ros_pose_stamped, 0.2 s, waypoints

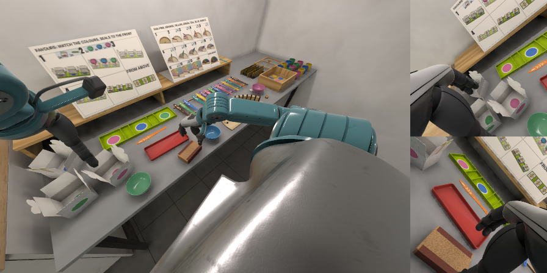R 387 -326 913, -1 0 -100, 100 2 -1, 75, tips 15 2 124, 21 92 126, 4 92 125. L 436 -38 1119, 0 0 -100, -100 0 0, 96, tips 15 12 123, 21 -106 124, 4 -106 125. Base. Head -53 49. Camera 116 -62 1357, 39 -52 -76, -80 -60 0
right_pose: {position: {x: 0.3872, y: -0.3262, z: 0.9125}, orientation: {x: -0.699, y: -0.716, z: 0.002, w: 0.002}}
right_gripper: {position: 0.0747}
right_thumb: {thumb_x: 0.0152, thumb_y: 0.0021, thumb_z: 0.1244}
right_index: {index_x: 0.0211, index_y: 0.0915, index_z: 0.1256}
right_middle: {middle_x: 0.0041, middle_y: 0.0921, middle_z: 0.1253}
left_pose: {position: {x: 0.4360, y: -0.0382, z: 1.1194}, orientation: {x: -0.707, y: 0.707, z: 0.000, w: 0.001}}
left_gripper: {position: 0.0960}
left_thumb: {thumb_x: 0.0152, thumb_y: 0.0120, thumb_z: 0.1231}
left_index: {index_x: 0.0212, index_y: -0.1057, index_z: 0.1242}
left_middle: {middle_x: 0.0041, middle_y: -0.1062, middle_z: 0.1253}
base: {forward: 0.0000, left: 0.0000, turn_left: 0.000}
head: {pan: -0.925, tilt: 0.860}

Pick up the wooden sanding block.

right_pose: {position: {x: 0.3952, y: -0.3150, z: 0.9065}, orientation: {x: -0.696, y: -0.718, z: -0.001, w: 0.004}}
right_gripper: {position: 0.0670}
right_thumb: {thumb_x: 0.0152, thumb_y: 0.0045, thumb_z: 0.1245}
right_index: {index_x: 0.0211, index_y: 0.0907, index_z: 0.1256}
right_middle: {middle_x: 0.0041, middle_y: 0.0911, middle_z: 0.1253}
left_pose: {position: {x: 0.4362, y: -0.0381, z: 1.1193}, orientation: {x: -0.707, y: 0.707, z: 0.000, w: 0.000}}
